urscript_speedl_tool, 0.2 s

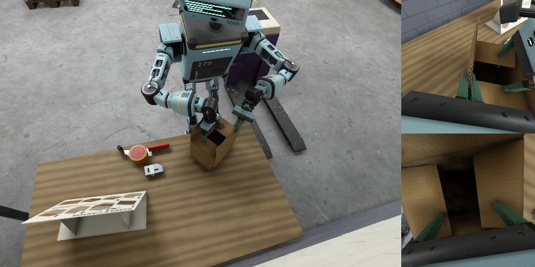R 108 928 588, 12 99 -10, -59 -1 -81, 110. L 235 872 578, -39 66 -64, -78 14 61, 3. Base. Camera 1115, 5 84 53, 100 -5 0

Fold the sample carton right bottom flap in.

speedl(in_tool([0.000, 0.000, 0.000, 0.00, 0.00, 0.00]), a=5) # right
rq_move(1) # right
speedl(in_tool([-0.008, 0.036, 0.010, 0.46, -0.01, 0.47]), a=5) # left
rq_move(254) # left
set_base([0.000, 0.000, 0.00])
